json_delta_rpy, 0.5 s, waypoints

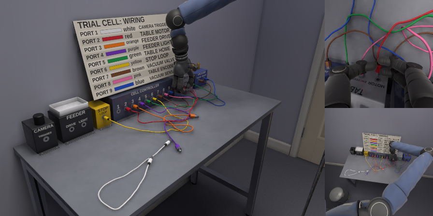R 661 -641 46, -9 -23 -97, 36 90 -25, 3, tips 0 -16 159, 15 6 161, -15 13 160. Camera 329 552 505, 33 -85 -41, -93 -36 0

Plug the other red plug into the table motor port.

{"arm": {"position": {"x": -0.3, "y": 0.0, "z": 0.0}, "grip": 0.00, "thumb": {"thumb_x": 0.0, "thumb_y": 17.4, "thumb_z": -11.4}, "index": {"index_x": 0.0, "index_y": -15.3, "index_z": -9.5}, "middle": {"middle_x": 0.0, "middle_y": -12.2, "middle_z": -7.5}}}
